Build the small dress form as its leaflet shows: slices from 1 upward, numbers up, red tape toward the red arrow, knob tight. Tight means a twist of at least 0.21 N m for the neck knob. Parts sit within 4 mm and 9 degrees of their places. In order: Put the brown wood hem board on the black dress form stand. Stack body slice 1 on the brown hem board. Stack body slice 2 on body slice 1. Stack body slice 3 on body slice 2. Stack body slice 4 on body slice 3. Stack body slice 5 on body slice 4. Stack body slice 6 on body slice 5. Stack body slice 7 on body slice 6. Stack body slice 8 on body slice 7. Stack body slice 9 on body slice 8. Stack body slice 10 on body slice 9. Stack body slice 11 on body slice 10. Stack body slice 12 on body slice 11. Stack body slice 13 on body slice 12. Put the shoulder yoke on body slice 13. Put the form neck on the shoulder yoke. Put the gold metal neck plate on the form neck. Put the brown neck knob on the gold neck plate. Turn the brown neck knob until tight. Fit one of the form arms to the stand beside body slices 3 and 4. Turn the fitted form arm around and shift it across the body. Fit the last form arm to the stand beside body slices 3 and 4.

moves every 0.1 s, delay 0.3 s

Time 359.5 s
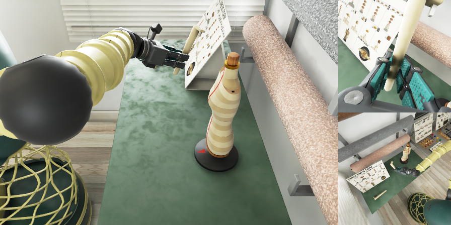C542 R510624457578546543548501412019e460557320

R524500470503515487500
R523499470503515486500
R522499469502515486500
R521500468501514488500
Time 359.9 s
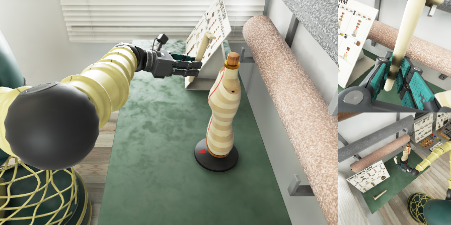C542 R521623445592528528529501404019e462565316

R520501468501512489500
R516502469500509491500
R511503472500507494500
R508502477
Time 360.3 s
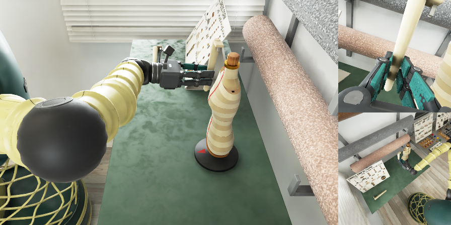C542 R530623431599510509509501400019e464570315

R506501482
R503500488
R501500493
hold
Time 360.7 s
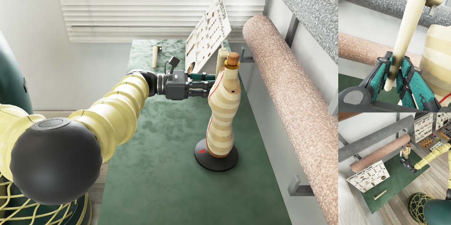C542 R534623420600503502502501400019e462575310

R500500500
hold
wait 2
R500500499
R500500498
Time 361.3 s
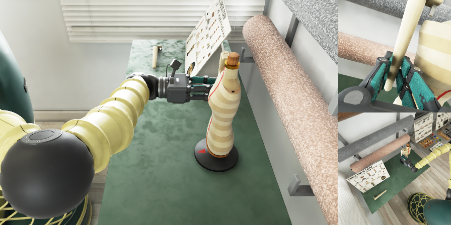C542 R535624417600503501501500400019e460577306

R500500497
R500501497
hold
R500502500
hold
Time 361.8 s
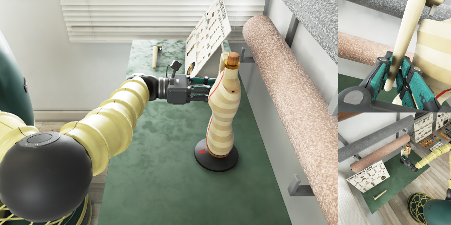C542 R535624416600503502502500400019e459577305

R500501500
R500501500
R499502500
R499502501
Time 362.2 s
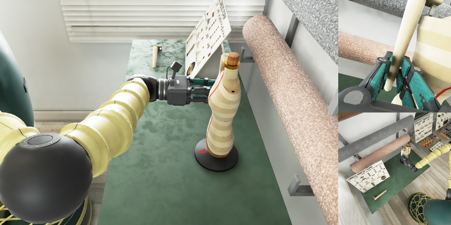C542 R535625416600503502502500400019e459578305

R499502500
R500501500
R500502500
R500503501
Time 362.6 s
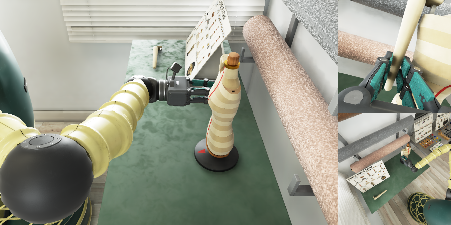C542 R535626416600503502502500400019e459578305

R500503501
R500503501
R500503501
R500503501
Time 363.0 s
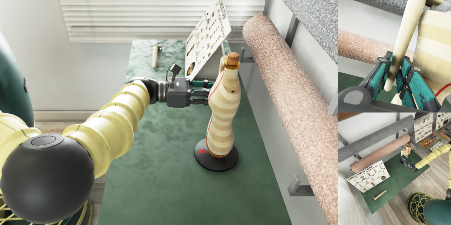C542 R535627415600503501501501400019e460578305

R499502500
R499502500
R500501500
R500501501
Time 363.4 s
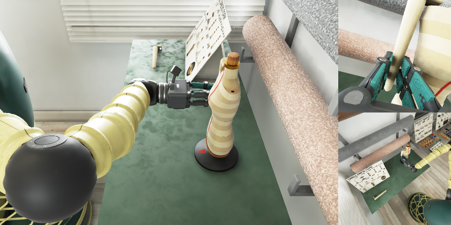C542 R535628416600503501501501400019e460579306

R500501501
hold
R500501500
hold
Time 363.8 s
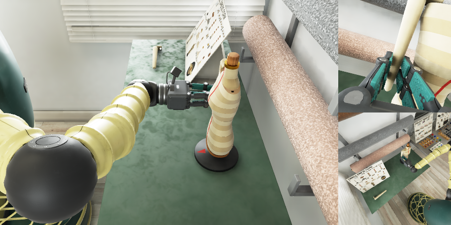C542 R535629415600503501501501400019e460579306

hold
hold
R500500501500500500515
R500500501500500500508
hold
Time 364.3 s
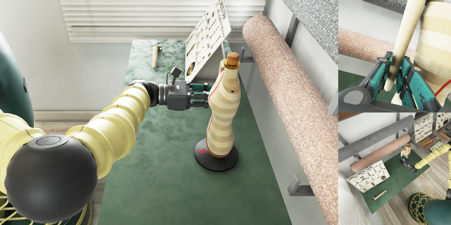C542 R535629415600502502502500400019e460579306

R499499500
hold
hold
hold
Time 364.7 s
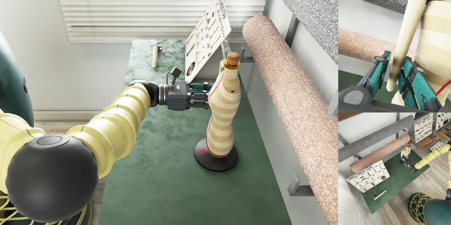C542 R535629415600502501501500400027e461579306

R497500501
R493500500
R489499500
R486499500
R482500500
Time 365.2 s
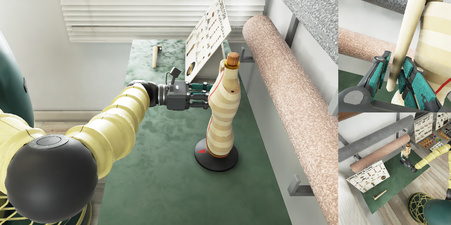C542 R534629415600502502502500400027e461579306

R480500500500501500500
R480497500500503502500
R481493501500506506500
R484487501500510509500
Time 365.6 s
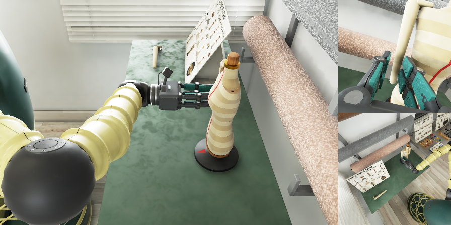C542 R528630415600503502502500400027e460580305

R488484502501512512500
R492482503502513513500
R494480502502514513500
R496479502503515513500
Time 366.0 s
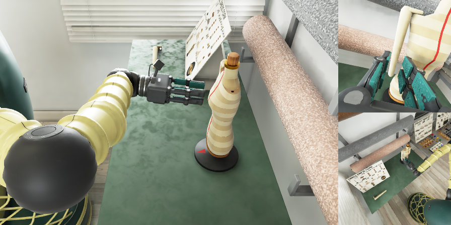C542 R520626415599512491491500400027e460576307

R497479503503514514500
R499479502504514513500e500476519
R499479502505514513500e495465521
R498479503505514513500e489458522
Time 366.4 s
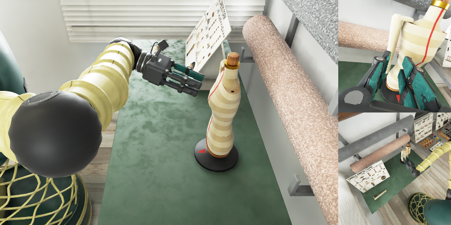C542 R518618416591531473471501404027e462567315

R497478503506514512500e485457522
R497479503507514511500e483459520
R498479503507513511500e483462519
R498479503508513511500e486470516
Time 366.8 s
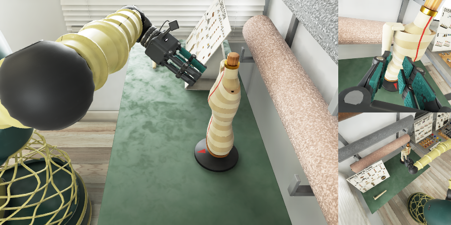C542 R518609417576550459453500412027e460554323

R499479503508514511500e486474514
R500479502509514510500e491482511
R501479503509513509500e496492506
R502480502509513509500
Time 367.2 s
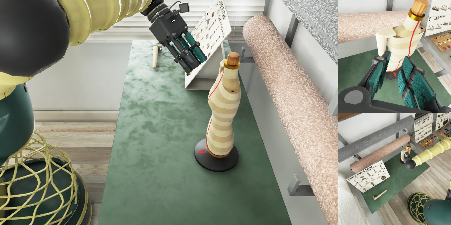C542 R517600418558566452436501423027e453538331

R504481501510513509500e496493506
R507481502511513508500e492487508
R508481502511513507500
R512485501511513507500
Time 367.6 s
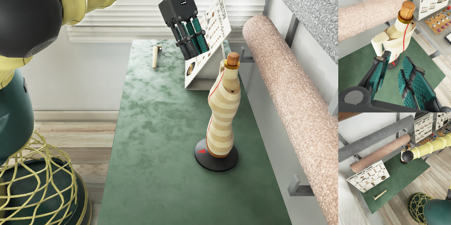C542 R517591419538579453422500438027e451533335

R516490499511514506500
R519494498512514505500
R519496499512513505500
R519499499512513504500
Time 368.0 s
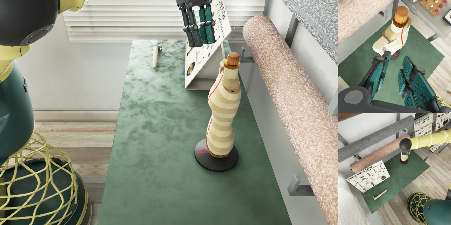C542 R522584419520590461411500454027e450530337

R520502499512513503500
R519505499513513503500
R518508499513513502500
R513512499512512501500
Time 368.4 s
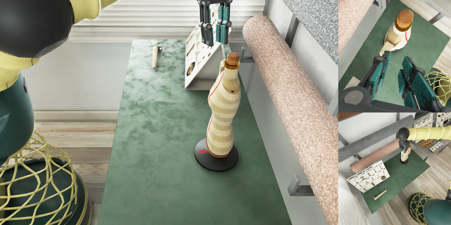C542 R530583418507597475404500474027e453534337

R507514500511511501500
R503512501508508501500
R501509501505505500500
R500506501503503499500
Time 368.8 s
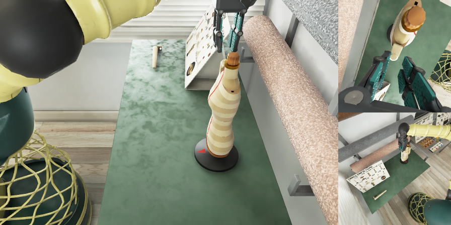C542 R537588418500600493400500492027e456540334

R499503500
R499501500
hold
hold
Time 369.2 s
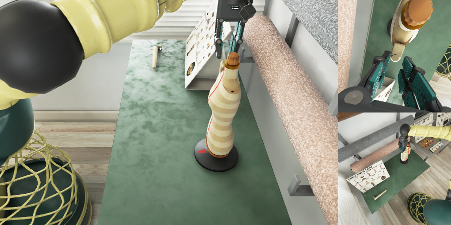C542 R538591418500600500400500499027e457543330

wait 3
R499500501
hold
hold
R500499501
hold
R500500501500500500511
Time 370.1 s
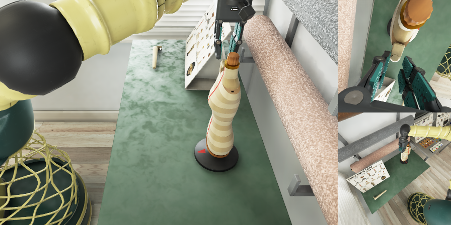C542 R537592418500600500400500499027e457544329

R500501501
R501503501
R501504501
R501505501
R500506501
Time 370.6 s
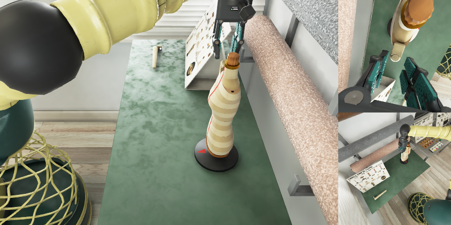C542 R538592418500600500400500499038e457544329

R500507501
R499508500
R499509500
R500508500
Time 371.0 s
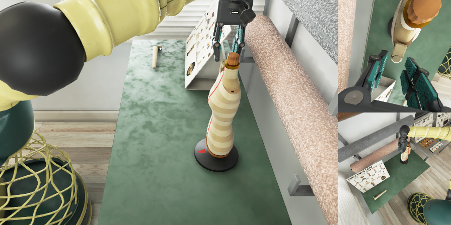C542 R538594419500600500400500499038e457544329

R500506501
R499505501
R499503501
R499502500
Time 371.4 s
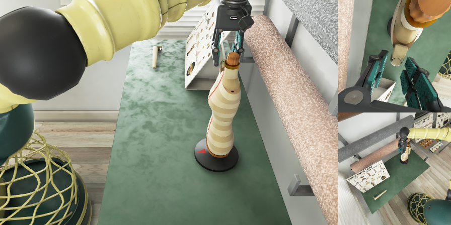C542 R538598418500600500400500499038e458545329

hold
hold
hold
R500500501500500500474
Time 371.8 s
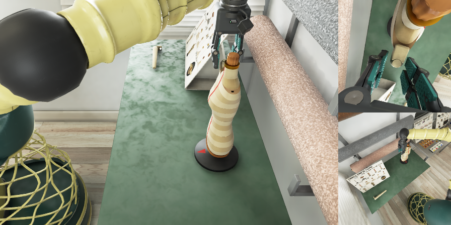C542 R538600419500600500400500499038e458546328

hold
hold
hold
hold
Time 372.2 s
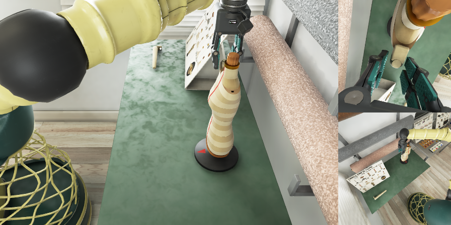C542 R538600419500600500400500499030e458546328

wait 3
R499499500
R499498500
R500497500
R500496501
R500495501
R499493500
R499500501
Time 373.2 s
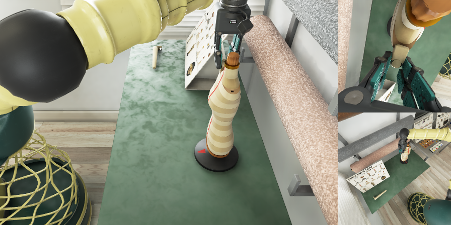C542 R538599418500600500400500499023e458546328

R499502501
hold
hold
hold
